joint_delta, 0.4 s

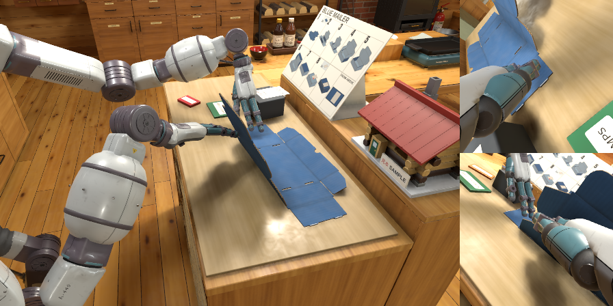R joints 52 22 -33 129 15 -84 24, 643 -15 840, 21 9 -97, 90 37 23, 35, tips 72 128 92, 38 177 119, 6 189 126. L joints 82 26 -24 67 62 -95 -81, 884 280 811, 20 17 -97, 3 98 18, 35, tips 72 -128 92, 38 -177 119, 6 -189 126. Torso joints 384. Base. Camera 538 -760 1388, 21 79 -57, 96 -26 -1

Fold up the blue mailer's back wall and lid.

R500500500498500501500500t500500500i500500500m500500499 L491499498485496516484499t501500500i500501501m500500500 B500500500
